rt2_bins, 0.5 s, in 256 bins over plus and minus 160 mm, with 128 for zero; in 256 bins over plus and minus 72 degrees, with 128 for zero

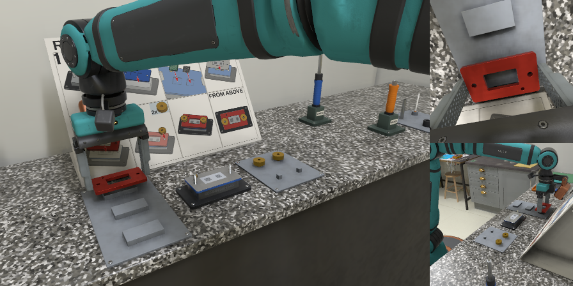R 632 401 944, 0 0 -100, -28 96 0, 92. Camera 80 338 1228, 90 -19 -40, -22 -97 -3

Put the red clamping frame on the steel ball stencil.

0 113 58 146 128 128 128 66
